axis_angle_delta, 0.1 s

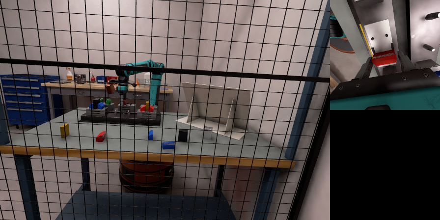R 399 -231 92, 0 -1 -100, 98 -20 0, 70. Base. Camera 1563 -170 346, -95 20 -25, 19 98 6

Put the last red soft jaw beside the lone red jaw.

position: 0.0 -0.1 0.5; rotation: -0.97 0.10 -0.21 0.1
base: 0.0 0.0 0.0
